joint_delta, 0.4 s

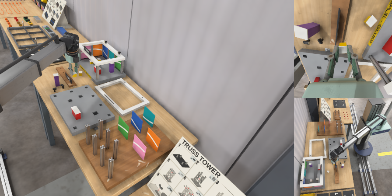R joints 64 93 225 208 0 -93 -65, 445 -800 69, 0 0 -100, 2 -100 0, 24. Torso joints 604. Base. Camera -575 -186 805, 44 -66 -61, -75 -64 15

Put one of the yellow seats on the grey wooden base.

R549506461461499491526491 B500500500
